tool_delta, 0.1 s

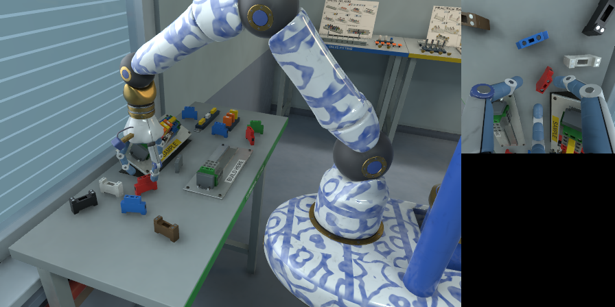R -191 473 738, 0 100 1, -59 -1 80, 58, tips 0 -37 147, 32 18 147, -32 18 146. Base. Camera 551, 2 49 87, 100 -4 0

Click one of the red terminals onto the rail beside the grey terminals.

R501498505500500500499t500499500i500500500m499501501 B500500500
